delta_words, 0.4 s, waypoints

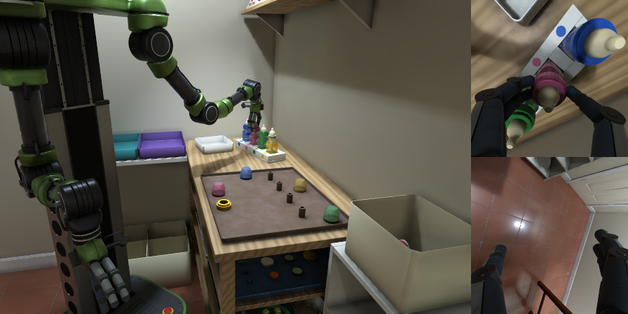R -268 520 553, 46 73 -50, 50 -68 -54, 126, tips 0 -75 146, 12 74 147, -12 74 147. L 109 415 1725, -3 100 2, 45 0 89, 45, tips 0 32 145, 12 -30 146, -12 -31 146. Base. Camera 1350, 0 32 95, 100 0 0

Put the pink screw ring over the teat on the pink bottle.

R near 1i500500500m500500500 L left 1 down 3 away 1 ccw 6 open 2t500502500i500498500m500498500 B500500500
